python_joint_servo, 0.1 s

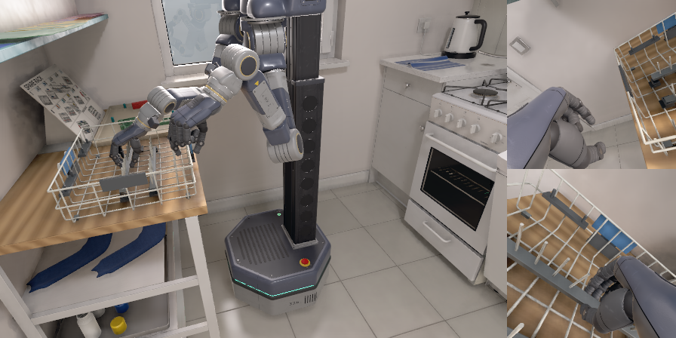R joints -37 40 -18 66 -24 -73 53, 542 149 863, 17 2 -99, 98 4 17, 13, tips 16 35 123, 20 63 125, 4 63 125, -12 63 122, -28 61 110. L joints 91 28 -35 128 46 -102 -7, 344 421 1007, 17 0 -98, -95 -26 -17, 17, tips 15 -24 124, 15 -69 125, 6 -43 75, -10 -41 66, -21 -40 59. Torso joints 582. Base. Camera 339 1112 1328, -19 -85 -50, -97 25 -6
right.servo_j([-0.641, 0.691, -0.310, 1.145, -0.425, -1.270, 0.917])
right.gripper.move(0.013)
right.move_thumb(0.016, 0.035, 0.123)
right.move_index(0.020, 0.063, 0.125)
right.move_middle(0.004, 0.063, 0.125)
right.move_ring(-0.012, 0.063, 0.122)
right.move_little(-0.028, 0.061, 0.110)
left.servo_j([1.590, 0.488, -0.619, 2.237, 0.794, -1.787, -0.126])
left.gripper.move(0.017)
left.move_thumb(0.015, -0.024, 0.124)
left.move_index(0.015, -0.069, 0.125)
left.move_middle(0.006, -0.043, 0.075)
left.move_ring(-0.010, -0.041, 0.066)
left.move_little(-0.021, -0.040, 0.059)
torso.move(0.582)
base.move(0.000, 0.000, 0.000)

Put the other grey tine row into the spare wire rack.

right.servo_j([-0.641, 0.689, -0.311, 1.136, -0.423, -1.257, 0.916])
right.gripper.move(0.000)
right.move_thumb(0.017, 0.048, 0.119)
right.move_index(0.020, 0.053, 0.123)
right.move_middle(0.004, 0.059, 0.124)
right.move_ring(-0.013, 0.062, 0.122)
right.move_little(-0.028, 0.060, 0.109)
left.move_middle(0.006, -0.044, 0.075)
left.move_little(-0.021, -0.039, 0.059)
